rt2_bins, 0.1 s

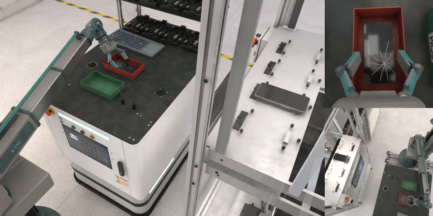R 60 861 31, 66 0 -75, 1 -100 0, 85. Base. Camera 916 -107 954, -37 60 -71, 85 52 -1

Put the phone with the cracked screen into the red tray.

0 128 128 128 128 128 128 18 128 128 128
